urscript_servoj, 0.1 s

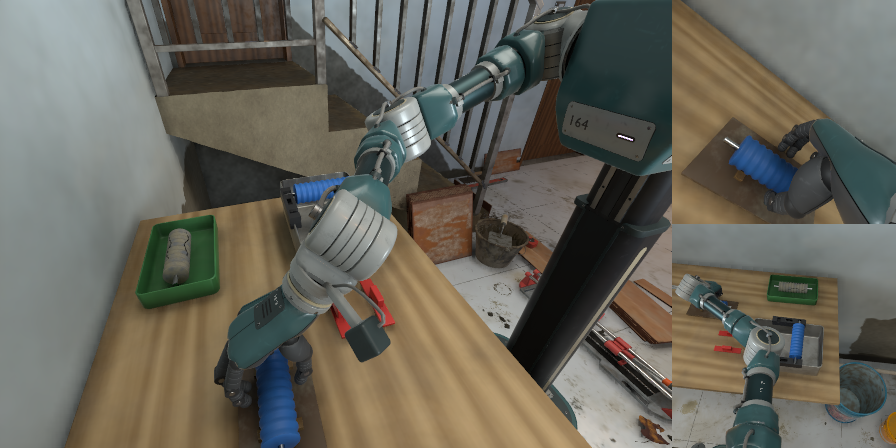R joints 68 -2 -76 60 31 -73 64, 666 144 48, 0 1 -100, 100 -1 0, 53, tips 15 13 125, 24 82 126, 6 81 125, -10 40 66, -21 39 59. Torso joints 715. Camera 646 364 432, -23 -79 -57, -96 29 -1
servoj([1.1924, -0.0266, -1.3196, 1.0549, 0.5488, -1.2707, 1.1186])
rq_move(114)
set_thumb([0.015, 0.013, 0.125])
set_index([0.024, 0.082, 0.126])
set_middle([0.006, 0.081, 0.125])
set_ring([-0.010, 0.040, 0.066])
set_little([-0.021, 0.039, 0.059])
set_torso([0.715])

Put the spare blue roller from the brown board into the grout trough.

servoj([1.1982, -0.0242, -1.3626, 1.0426, 0.5673, -1.2411, 1.1425])
rq_move(132)
set_thumb([0.015, 0.016, 0.124])
set_index([0.024, 0.080, 0.125])
set_middle([0.006, 0.078, 0.125])
set_little([-0.021, 0.039, 0.060])
set_torso([0.716])
